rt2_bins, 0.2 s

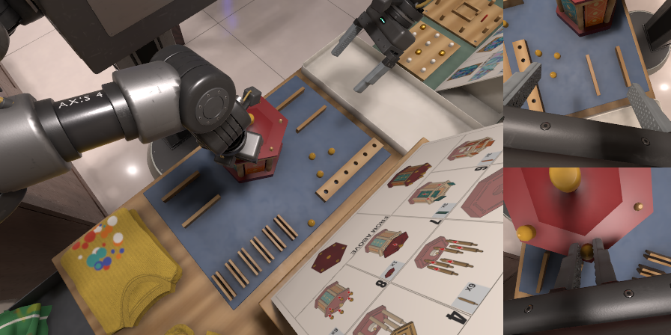R 462 -51 170, -10 20 -97, 87 50 1, 16. L 493 251 230, -15 -54 -83, -88 45 -13, 110. Base. Camera 666 -186 703, -28 23 -93, 67 74 -1

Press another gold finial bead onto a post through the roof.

0 128 128 129 128 128 128 220 128 128 128 128 128 128 0 128 128 128
